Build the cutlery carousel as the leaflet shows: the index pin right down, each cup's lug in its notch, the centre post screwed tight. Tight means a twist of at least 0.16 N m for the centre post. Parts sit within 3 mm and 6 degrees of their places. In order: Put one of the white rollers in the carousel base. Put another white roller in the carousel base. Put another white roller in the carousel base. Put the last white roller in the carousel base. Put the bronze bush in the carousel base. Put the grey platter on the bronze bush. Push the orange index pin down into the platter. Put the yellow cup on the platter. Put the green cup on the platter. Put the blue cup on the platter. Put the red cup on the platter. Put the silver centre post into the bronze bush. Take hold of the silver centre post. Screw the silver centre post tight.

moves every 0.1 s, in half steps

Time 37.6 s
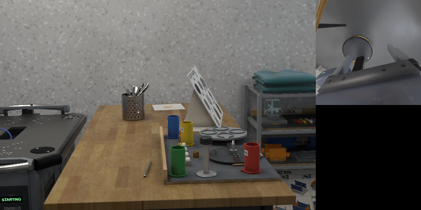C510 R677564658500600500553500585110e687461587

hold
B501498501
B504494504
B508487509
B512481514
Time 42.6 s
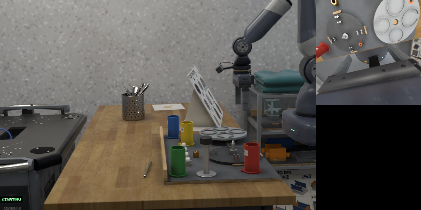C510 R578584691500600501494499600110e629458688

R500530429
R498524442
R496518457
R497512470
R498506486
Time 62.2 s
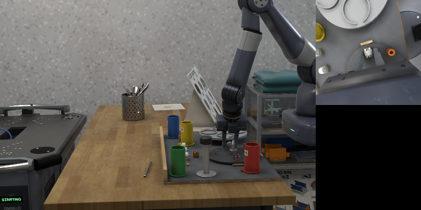C510 R565620685499594534600500502036e585483670

hold
hold
hold
R503486500
R503470500
R500460500500498500500
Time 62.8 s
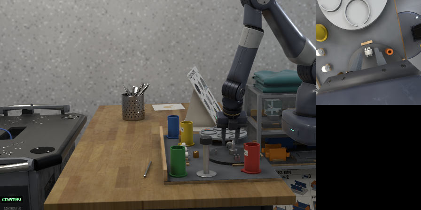C510 R566616685499594534600500502038e588480671

R493458498500496500500
R487470495499488499500
R482484492496480496500
R479494489495474494500
R472498488496470496500
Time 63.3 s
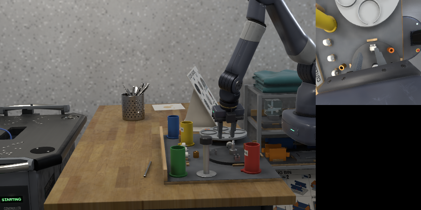C510 R561610683497595531598497519038e593476672

R471500486496470496500
R471500486495470494500
R471500486495470494500
R471500486495470494500
R471500486493470495500
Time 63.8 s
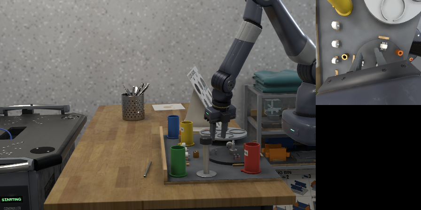C510 R552610679494597525588494546038e591477672

R472500488493470495500
R471500486495470494500
R471500486495470494500
R472500488494470497500
R472498488494468497504
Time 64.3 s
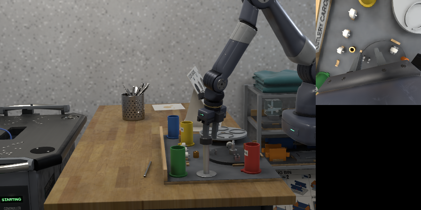C510 R544611675492598518571493570038e589479673

R472498485495468494500
R472500485495470494500
R472500485495470494497
R474498486495470494500
R474498486495470494500
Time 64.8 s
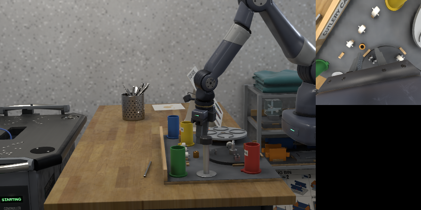C510 R536611670494599511547493588039e586481673

R474500486493470495500
R471500486493470495500
R472500488495470494500
R474498486496470496500
R474498486494470497500
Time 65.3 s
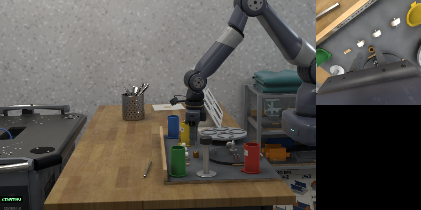C510 R528611666497600504520496598039e582485674

R477500486493472495500
R479500489495474494500
R483500491496478496500
R488502492497484497500
R492508497499490499500
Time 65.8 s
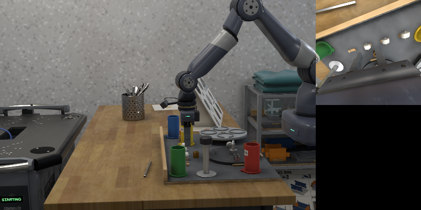C510 R523611663500600500499500600039e578489674

R496514498
R499516499
R500514500
R501510501
hold
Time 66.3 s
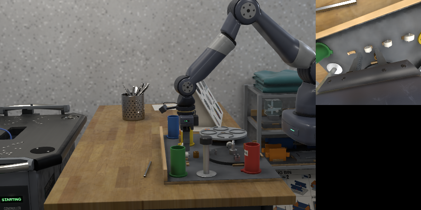C510 R522615663501600500499500600039e576492673

hold
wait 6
R501506501
R501516501
R501522501500498500500
R501520501
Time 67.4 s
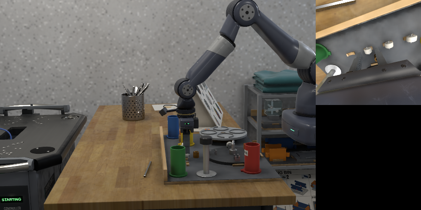C510 R522618663501600500498500600039e575494673

R501520501
R501518501
R503510500
hold
hold
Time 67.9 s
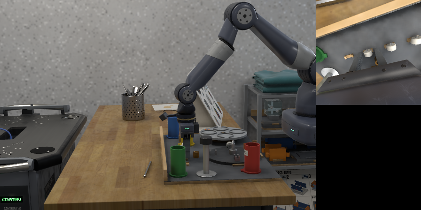C510 R523622663501600500498500600039e573496673

hold
R501498501500500500497
R501498501500500500497
R501498501499500501497
R501500501499500501497
R501498501500500500497
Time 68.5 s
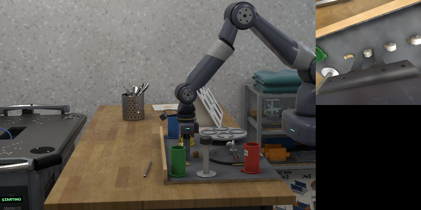C510 R523622663500600499498501600033e573496673

R500498500500500500497
R500498500500500500497
R501500501500500500497
R503498500500500500497
R503498500500500500497
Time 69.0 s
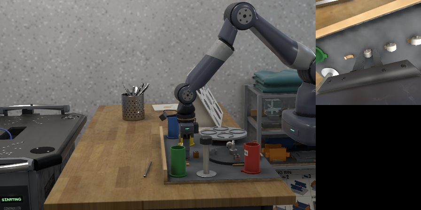C510 R522622663500600500498500600025e573496673

R501498501500500500497
R501498501500500500497
hold
R501498501500500500497
R501498501500500500497
R501500501500500500497
R503500500500500500497
R503498500499500501497
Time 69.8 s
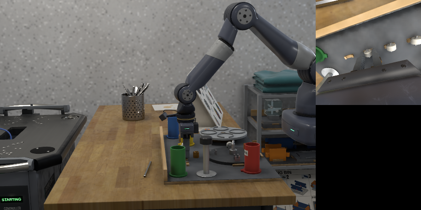C510 R522622663501600500498500600023e573496673

R503498500499500501497
R501498501500500500497
R501492501500500500497
R501480501500500500497
R501466501500500500497
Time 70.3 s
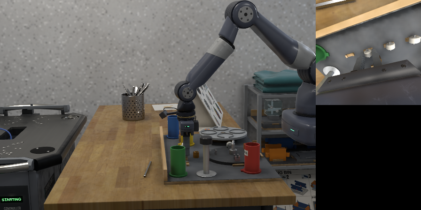C510 R522619663500600500498500600023e574495673

R501456501500500500497
R513460502500500500497
R532472506500500500497
R549482506500500500497
R559492508500500500497
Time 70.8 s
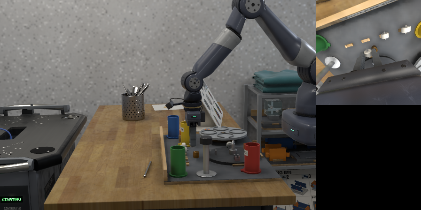C510 R530612664500600500498500600023e580487674

R562496508500500500497
R563498510500500500497
R560498510500500500497
R551498508500500500497
R537502504500500500497
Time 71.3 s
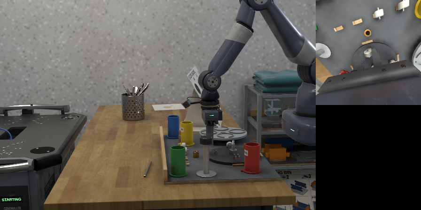C510 R545612666500600500498500600023e587480674

R525508504
R511512503
R504514502
R501512501
hold
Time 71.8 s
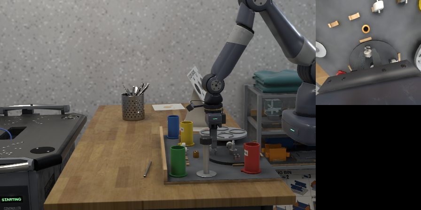C510 R547615666500600500498500600023e586481674

R501500501
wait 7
R501504501
R501510501
R501510501
R500510500
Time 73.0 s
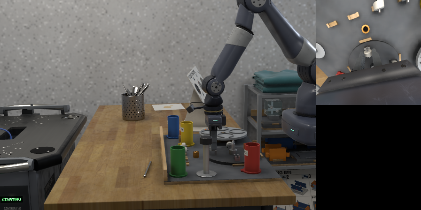C510 R547617666500600500498500600023e585482674

R500510500
R501510501
R501510501
R501510501
hold
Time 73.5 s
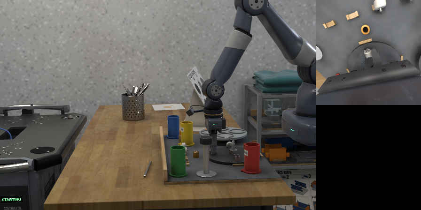C510 R547620666500600500498500600023e583484673

hold
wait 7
R501500501500500500517
hold
hold
hold
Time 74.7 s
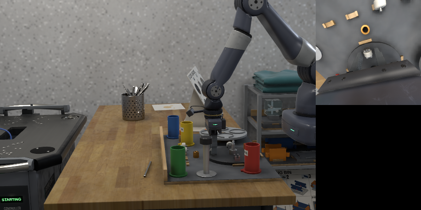C510 R547620666500600500498500600040e582485673

hold
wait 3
R503486500
R503472500
R499460501
R491460505
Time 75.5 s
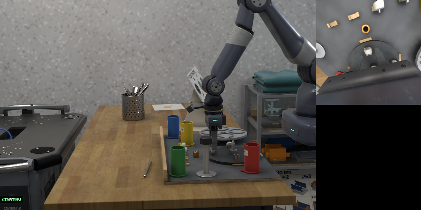C510 R547615666500600500498500600040e586481674

R475470515
R458488525
R445496529
R445498529
R446498530
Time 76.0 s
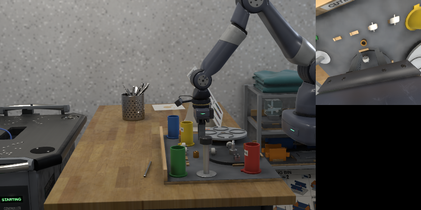C510 R536611672500600500498500600040e583483678

R446500530
R449500528
R458502522
R471506516
R485512511
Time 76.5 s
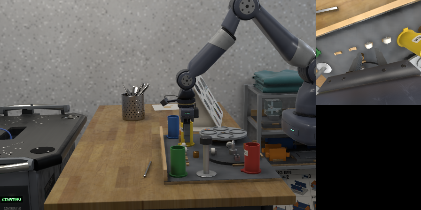C510 R523612679501600500498500600040e578488682

R493516507
R499520501
R500520500
R503520500
R501520501
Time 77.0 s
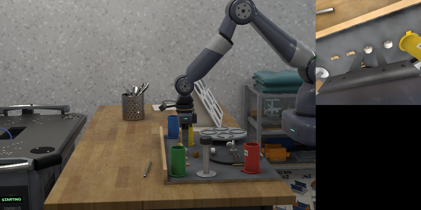C510 R522617679500600500498500600040e575492682

R501520501
R503520500
R503516500
R500508500
hold
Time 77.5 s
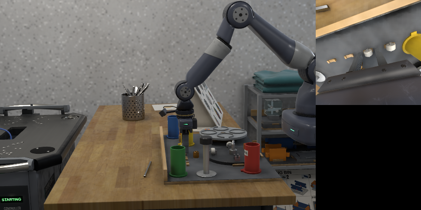C510 R522622679500600500498500600040e572495682

hold
hold
R503498500500500500497
hold
R501500501500500500497
hold
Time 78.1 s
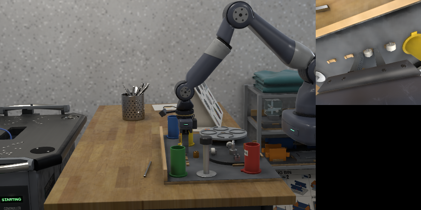C510 R522622679500600500498500600034e572495682

R501498501500500500497
hold
R503498500500500500497
hold
R501498501500500500497
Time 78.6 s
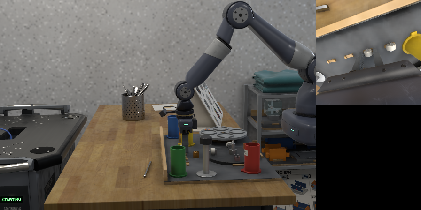C510 R522622679501600500498500600028e572495682

hold
R501498501499500501497
hold
R503500500500500500497
hold
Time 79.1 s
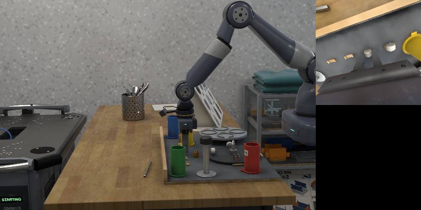C510 R522622679500600500498500600023e572495682

R503500500500500500497
R501500501500500500497
R501500501500500500497
R501500501500500500497
R501500501500500500497
R503492500500500500497
R503478500500500500497
R500462500500500500497
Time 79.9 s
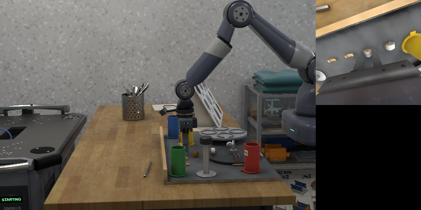C510 R522620679501600500498500600023e573494682

R500452500500500500497
R506454497500498500497
R510462493500492500497
R519476488500484500497
R526488484500476500497
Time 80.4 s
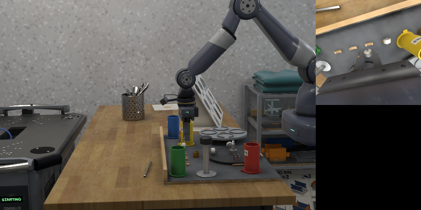C510 R524610678501600500492500600023e579487682

R530494483500470500497
R532496482500468500497
R532498479500468500497
R532500479500468500497
R533500480500470500497
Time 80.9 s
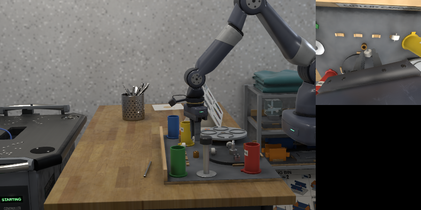C510 R532610672501600500463500593023e583483678

R532498479499470501500
R532498479499470499500
R533500480499468499500
R532498482500468500500
R531498480500468500500
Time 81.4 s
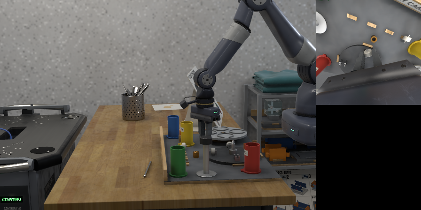C510 R541610666501600500437500578023e587480675

R531500477500470500500
R532500479500470500500
R533498480500468500500
R531498480500468500500
R532498479500470500500
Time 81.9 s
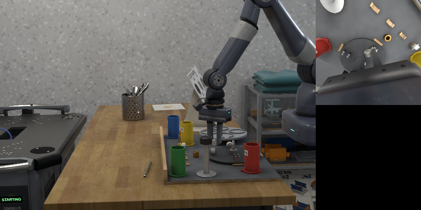C510 R549610660500600500417500556023e590478671

R533498480499470499500
R532498479497468500500
R531498480500470500500
R532498479500468500500
R532498479500468500500
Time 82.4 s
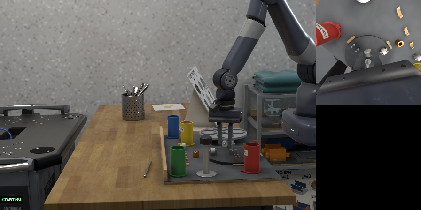C510 R558609654501600500404500529023e594476667

R531500480500470500500
R529500481500472500500
R526500484499474499500
R522500485499478499500
R516502491499484501500
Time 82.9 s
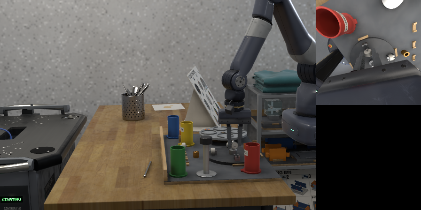C510 R565610649501600500400501503023e597474664

R512506495499490501500
R509510498500494500500
R504514499
R501518501
R499518501
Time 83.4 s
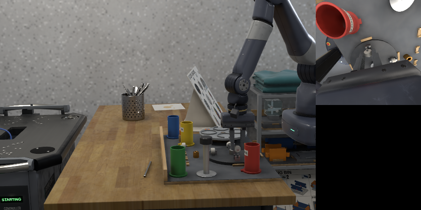C510 R567613648501600500400501498023e596476662

R500512500
R501504501
hold
hold
R501500501
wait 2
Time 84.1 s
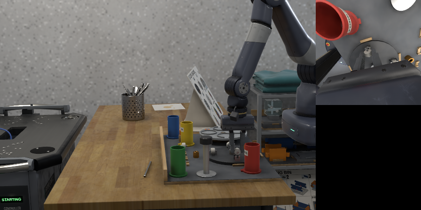C510 R567615648500600500400500498023e594478661

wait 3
R500502503
R500506503
R500510503
R501510501
R501512501
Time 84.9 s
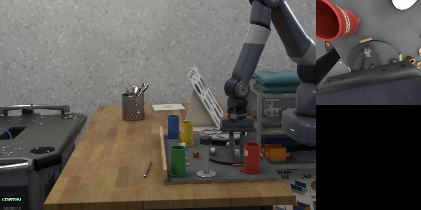C510 R566617648500600500400500498023e593479661

R501512501
R501512501
R501510501
hold
hold
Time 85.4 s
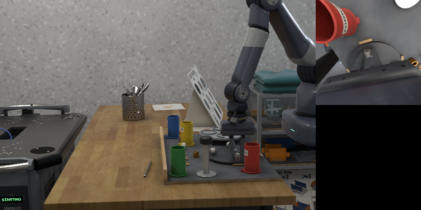C510 R566620648500600500400500498023e591481660

hold
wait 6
R501500501500500500514
R501500501500500500513
hold
hold
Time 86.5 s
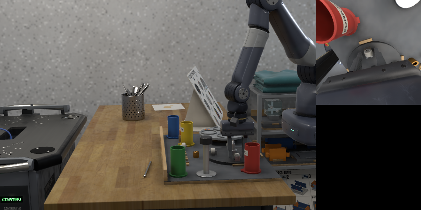C510 R566620648500600500400500498037e591481660

hold
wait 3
R501486501
R501470501
R501456501
R500450503
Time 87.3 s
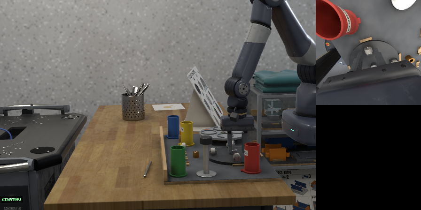C510 R566614648500600500400500498036e595477662

R494456508500506500500
R487472515500514500500
R479486522501522501500
R476494527501528501500
R473498530501530501500
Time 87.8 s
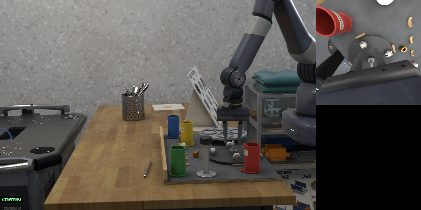C510 R562607652500600501401500514036e598473666

R472500531501530501500
R472500531501530501500
R473500530501530501500
R473500530501530501500
R473500530501530501500
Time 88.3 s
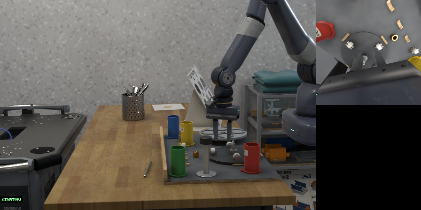C510 R554608660499600502409498542036e594475671

R472500531501530501500
R472500531503532503500
R472500531503530503500
R470498530501530501500
R473500530501530501500
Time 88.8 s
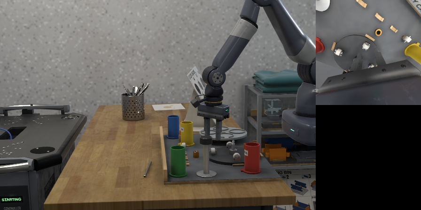C510 R546608669499600504425496566036e590477675

R472500531501530501500
R472500531501530501500
R473498530501530501500
R473498530501530501500
R475500531503530503500
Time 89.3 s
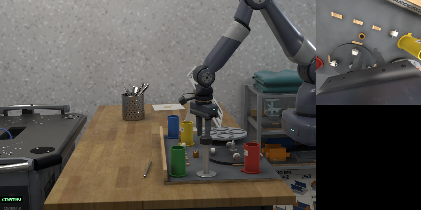C510 R538608677499600505447495585036e587479679

R473500530503530503500
R473500530501530501500
R473500530501530501500
R472498531501530501500
R473498530501530501500
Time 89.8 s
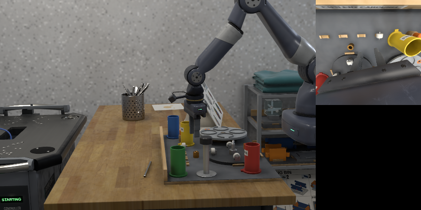C510 R531608685499600507473493596036e583483683

R475500529501530501500
R476500527501526501500
R479502525501522501500
R485506519501516501500
R489510518500510503500
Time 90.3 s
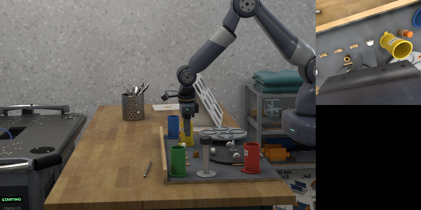C510 R524609692500600508496492600036e580486687

R491514517
R489520515
R492522512
R497522508
R500522503
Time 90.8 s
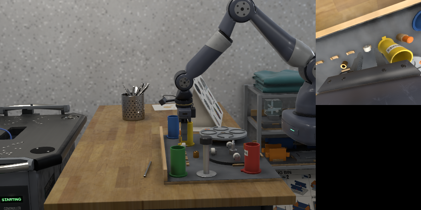C510 R522615696500600508498492600036e576491689

R501522499
R501522499
R503520500
R503520500
R501518501
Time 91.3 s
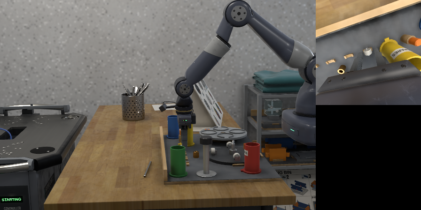C510 R522621696500600508498492600036e573495689

R500508500
hold
hold
hold
R501500501500500500497
R501500501500500500497
